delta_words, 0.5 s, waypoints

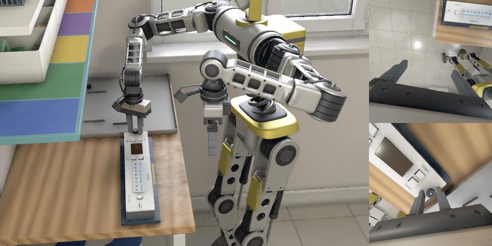R -181 1011 1679, 0 100 1, -91 -1 42, 29. L 68 756 1212, 0 100 0, 4 0 100, 110. Base. Camera 1075, 0 51 86, 100 1 0

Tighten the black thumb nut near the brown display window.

R left 1 down 1 away 1 ccw 58 L right 0 B500500500
